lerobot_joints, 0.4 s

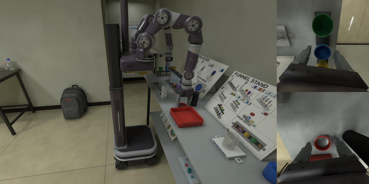R joints 26 37 52 92 1 -2 57, 314 -314 26, 0 0 -100, 100 10 0, 77. L joints 21 39 33 90 0 17 -30, 412 324 93, 0 0 -100, 17 99 0, 76. Torso joints 826. Base. Camera -114 -1056 533, 13 88 -46, 99 -14 0
{"right_j1.pos": 26.3, "right_j2.pos": 37.3, "right_j3.pos": 52.3, "right_j4.pos": 92.2, "right_j5.pos": 1.2, "right_j6.pos": -2.0, "right_j7.pos": 57.0, "right_grip.pos": 82, "left_j1.pos": 21.0, "left_j2.pos": 39.4, "left_j3.pos": 33.4, "left_j4.pos": 90.1, "left_j5.pos": -0.3, "left_j6.pos": 17.0, "left_j7.pos": -30.4, "left_grip.pos": 81, "t1.pos": 826.4, "forward.pos": 0.0, "left.pos": 0.0, "turn_left.pos": 0.0}

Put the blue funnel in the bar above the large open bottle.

{"right_j1.pos": 26.4, "right_j2.pos": 37.8, "right_j3.pos": 52.4, "right_j4.pos": 92.1, "right_j5.pos": 1.7, "right_j6.pos": -2.3, "right_j7.pos": 56.5, "right_grip.pos": 65, "left_j1.pos": 21.2, "left_j2.pos": 39.6, "left_j3.pos": 33.7, "left_j4.pos": 90.1, "left_j5.pos": 1.2, "left_j6.pos": 16.4, "left_j7.pos": -32.0, "left_grip.pos": 64, "t1.pos": 826.5, "forward.pos": 0.0, "left.pos": 0.0, "turn_left.pos": 0.0}
